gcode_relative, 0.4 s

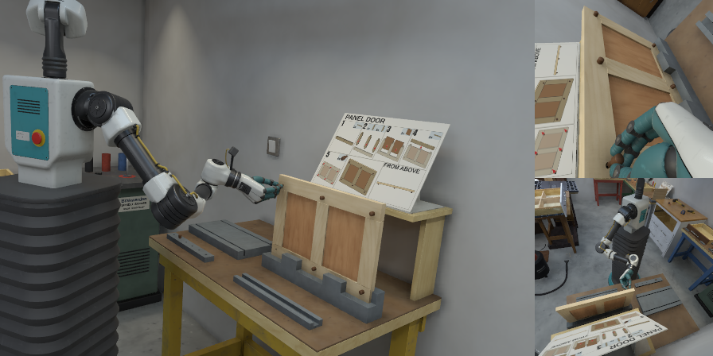R 397 -567 296, 84 -54 -2, -48 -72 -51, 1, tips 15 36 124, 24 56 126, 6 48 124, -10 43 56, -22 42 51. Base. Camera -1019 -1048 607, 92 34 -19, 36 -93 8

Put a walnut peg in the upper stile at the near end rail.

G91 G1 X3.4 Y-1.7 Z0.9 A0.0 B0.0 C0.0 S0.0
